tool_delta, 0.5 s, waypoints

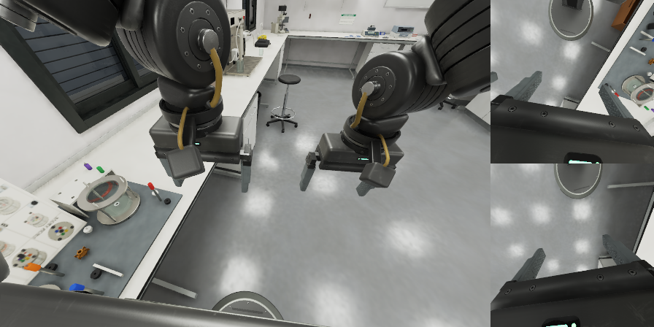R 186 283 208, 0 100 1, -99 0 10, 110. L -61 232 182, 0 100 1, -99 0 10, 110. Base. Camera 682, 0 71 70, 100 0 0

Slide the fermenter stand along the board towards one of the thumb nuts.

R495500502500501500500 L494500502500501500500 B599505553
